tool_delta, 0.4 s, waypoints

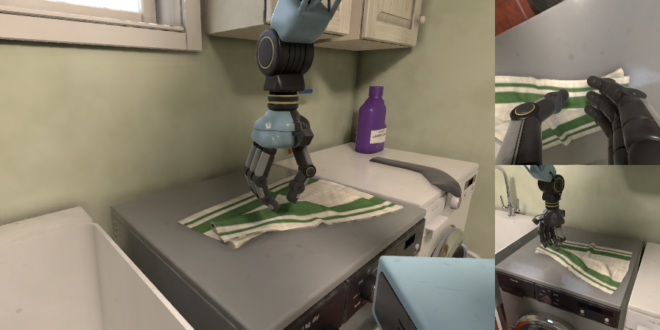R 68 235 595, 0 100 0, -95 0 -30, 31, tips 0 -28 176, 30 25 178, 0 26 179, -30 25 178. Camera 326, 0 28 96, 100 0 0

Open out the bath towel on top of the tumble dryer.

R501563510499501440500t500500500i500500500m500499500r500500500
